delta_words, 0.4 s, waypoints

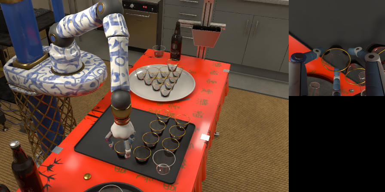R -79 811 757, 0 100 0, 99 0 -13, 69, tips 0 -45 146, 36 20 146, -37 21 146. Base. Camera 865, 1 58 81, 100 -1 0

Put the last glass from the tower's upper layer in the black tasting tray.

R right 1 up 36 away 5 open 30t500487500i514509500m487508500 B500500500
